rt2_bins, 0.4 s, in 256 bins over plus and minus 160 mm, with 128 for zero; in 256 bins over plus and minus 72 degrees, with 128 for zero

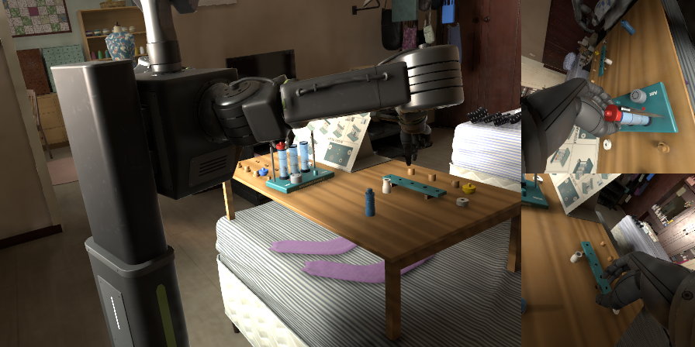R 540 -275 353, 0 0 -100, 94 34 0, 28, tips 12 19 105, 20 60 105, 5 60 106, -8 34 55, -18 33 50. L 495 133 352, 24 8 -97, -37 93 -1, 26, tips 12 -18 104, 20 -57 105, 5 -57 106, -9 -35 47, -18 -35 43. Base. Camera -429 -802 698, 63 71 -31, 72 -68 -10

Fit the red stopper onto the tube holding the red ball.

0 128 128 128 128 128 128 167 128 128 128 128 128 128 128 128 128 128 128 128 128 128 128 128 128 127 128 128 128 219 128 128 128 128 128 128 128 128 128 128 128 128 128 128 128 128 128 128
